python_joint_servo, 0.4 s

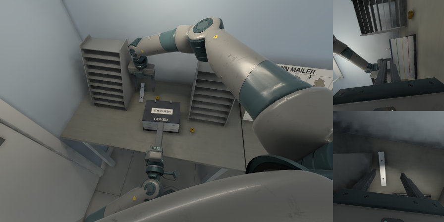R joints 84 9 -117 53 -78 63 -108, 742 -97 50, 0 0 -100, -48 -88 0, 91. L joints 8 17 -78 112 -74 -56 -8, 440 -101 111, 92 -40 0, 0 0 -100, 11. Torso joints 743. Base. Camera 123 -23 716, 53 -18 -83, -31 -95 0
right.servo_j([1.458, 0.160, -2.049, 0.930, -1.359, 1.108, -1.893])
right.gripper.move(0.091)
left.servo_j([0.137, 0.297, -1.362, 1.955, -1.297, -0.983, -0.140])
left.gripper.move(0.011)
torso.move(0.743)
base.move(0.000, 0.000, 0.000)

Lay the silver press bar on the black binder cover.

right.servo_j([1.431, 0.147, -2.050, 0.895, -1.364, 1.095, -1.909])
